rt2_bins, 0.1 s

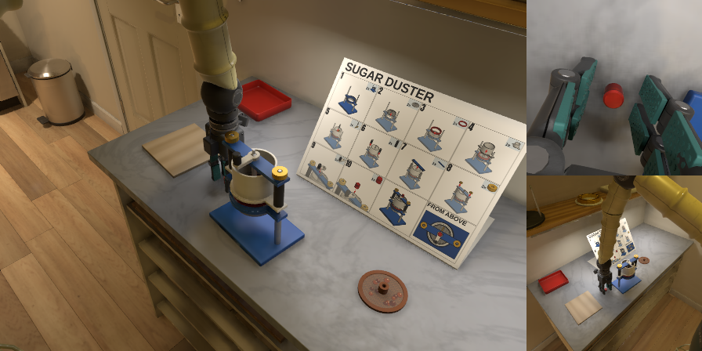R 646 -317 19, 0 0 -100, -51 -86 0, 44. Base. Camera -46 -654 680, 72 25 -65, 33 -94 0

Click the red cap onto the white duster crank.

0 128 128 128 128 128 128 237 128 128 128
